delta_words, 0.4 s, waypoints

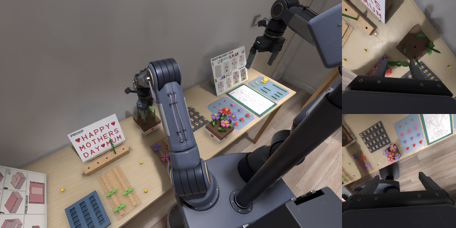R 419 402 710, 0 100 0, 95 0 30, 110. L -112 722 688, -1 100 -1, 24 1 97, 58. Base. Camera 924, 3 73 69, 100 -4 0

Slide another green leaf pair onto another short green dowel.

R right 0 L right 43 up 11 away 68 ccw 6 close 5 B500500500
